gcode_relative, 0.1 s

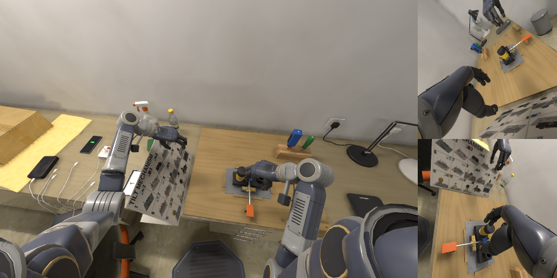R 347 -211 265, 0 0 -100, 71 71 0, 50, tips 15 14 125, 24 79 125, 6 80 126, -10 40 66, -21 39 60. L 556 121 260, 13 -21 -97, 6 98 -21, 58, tips 15 -10 124, 24 -84 126, 6 -84 125, -10 -40 66, -21 -39 59. Base. Head -4 50. Camera 110 -3 838, 64 -5 -77, -7 -100 0

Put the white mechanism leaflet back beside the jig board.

T1 G91 G1 X0.0 Y-0.6 Z-0.1 A0.0 B0.0 C0.0 S50.0
T2 G91 G1 X0.0 Y-0.6 Z0.1 A0.0 B0.0 C0.0 S58.6
